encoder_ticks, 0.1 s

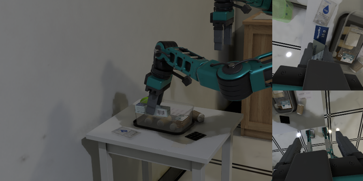R joints 93 19 -73 85 -88 108 -113, 469 -56 281, 0 0 -100, 0 -100 0, 94. L joints 68 34 -63 71 60 -85 33, 610 244 114, 26 1 -97, 3 -100 0, 28. Torso joints 56. Camera 11 1393 610, 47 -82 -32, -87 -49 -4
3110,2262,1219,3018,1044,3281,766,94,2825,2432,1334,2855,2730,1083,2423,28,56

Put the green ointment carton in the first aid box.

3110,2262,1219,3018,1044,3281,766,94,2831,2397,1329,2840,2721,1080,2430,24,56
